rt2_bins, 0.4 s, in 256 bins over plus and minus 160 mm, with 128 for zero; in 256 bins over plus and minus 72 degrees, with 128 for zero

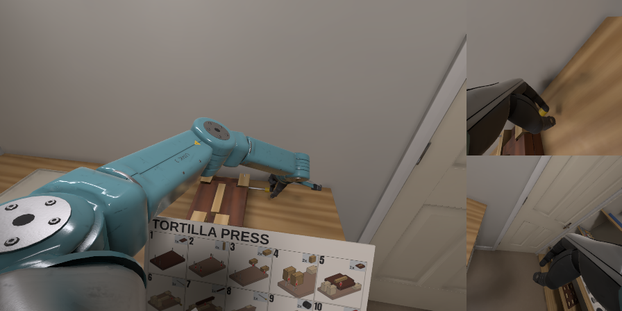R 419 -201 404, 0 0 -100, 100 0 0, 7, tips 15 31 124, 15 63 125, 7 44 74. L 586 414 48, -19 18 -97, -68 -74 0, 6, tips 15 -31 124, 15 -61 125, 6 -44 74. Base. Head 49 35. Camera 99 67 607, 54 62 -57, 76 -65 0

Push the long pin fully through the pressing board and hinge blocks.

0 128 128 128 128 128 128 236 128 128 128 128 128 128 128 128 128 108 151 128 128 128 128 237 128 128 128 128 128 128 128 128 128 128 128 128 128 128
